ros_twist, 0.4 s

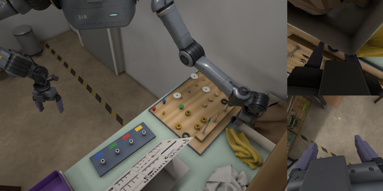R 303 -301 893, 25 -5 -97, -18 -98 0, 94. L 406 656 805, -23 7 -97, 75 -62 -22, 53. Base. Camera 874 127 1632, -63 4 -77, 9 100 -2

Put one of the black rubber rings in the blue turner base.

right_twist: {linear: {x: 0.000, y: 0.000, z: 0.000}, angular: {x: 0.00, y: 0.00, z: 0.00}}
right_gripper: {position: 0.094}
left_twist: {linear: {x: -0.012, y: 0.003, z: -0.054}, angular: {x: 0.00, y: 0.00, z: 0.00}}
left_gripper: {position: 0.053}
cmd_vel: {linear: {x: 0.000, y: 0.000}, angular: {z: 0.000}}
